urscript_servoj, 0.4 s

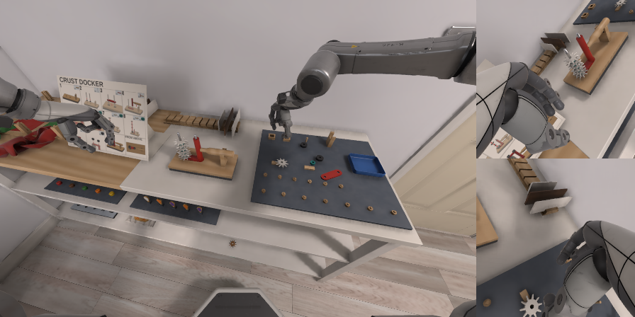R joints 98 63 -92 99 -92 56 -138, 620 -140 163, -14 -3 -99, 94 31 -14, 30, tips 14 18 123, 17 81 124, 7 47 80, -11 44 71. L joints 117 107 -126 107 -55 43 145, 511 406 203, 0 0 -100, -78 62 0, 30, tips 15 -28 135, 26 -74 136, 7 -74 135, -11 -44 71. Torso joints 630. Base. Head 0 46. Camera 136 1 530, 70 0 -72, 0 -100 0
servoj([1.7097, 1.0961, -1.5974, 1.7299, -1.6068, 0.9758, -2.4073]) # right
rq_move(181) # right
set_thumb([0.014, 0.018, 0.123]) # right
set_index([0.017, 0.081, 0.124]) # right
set_middle([0.007, 0.047, 0.080]) # right
set_ring([-0.011, 0.044, 0.071]) # right
servoj([2.0383, 1.8685, -2.2019, 1.8748, -0.9561, 0.7576, 2.5244]) # left
rq_move(182) # left
set_thumb([0.015, -0.028, 0.135]) # left
set_index([0.026, -0.074, 0.136]) # left
set_middle([0.007, -0.074, 0.135]) # left
set_ring([-0.011, -0.044, 0.071]) # left
set_torso([0.630])
set_base([0.000, 0.000, 0.0000])
set_head([0.0024, 0.7970])

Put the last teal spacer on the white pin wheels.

servoj([1.6044, 1.2738, -1.5745, 1.6995, -1.4810, 0.9665, -2.7734]) # right
rq_move(199) # right
set_thumb([0.015, 0.023, 0.123]) # right
set_index([0.017, 0.075, 0.124]) # right
set_middle([0.006, 0.047, 0.080]) # right
set_ring([-0.011, 0.043, 0.072]) # right
servoj([2.0386, 1.8681, -2.2017, 1.8737, -0.9564, 0.7585, 2.5244]) # left
set_base([0.000, 0.000, 0.0002])
set_head([0.0035, 0.7967])
